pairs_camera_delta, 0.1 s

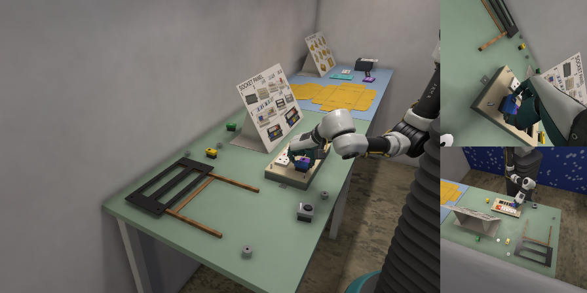R 277 55 970, 24 67 70, -84 -23 50, 24, tips 16 19 124, 15 73 125, 6 45 63, -10 43 56, -22 42 51. Base. Camera 599, -4 -87 -48

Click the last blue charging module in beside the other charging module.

position x=+1 y=+3 z=+2 grip=-15 thumb thumb_x=+3 thumb_y=+30 thumb_z=-9 index index_x=+4 index_y=-30 index_z=-9 middle middle_x=+0 middle_y=+0 middle_z=+0 ring ring_x=+0 ring_y=+0 ring_z=+0 little little_x=+0 little_y=+0 little_z=+0 | base forward=+0 left=+0 turn_left=+0.0
